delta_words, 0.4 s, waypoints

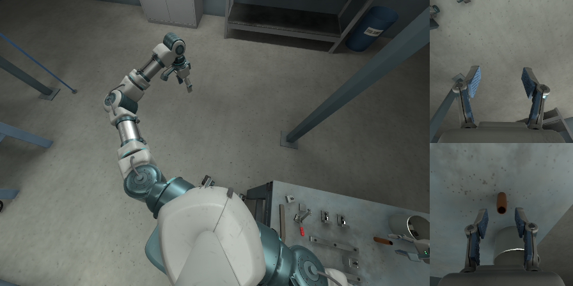R 791 744 -178, -1 100 -1, -13 1 99, 46. L -160 599 571, 0 100 0, -67 0 75, 70. Base. Camera 952, 0 93 37, 100 0 0

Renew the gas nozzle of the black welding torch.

R left 2 down 63 away 4 L right 0 B500500500
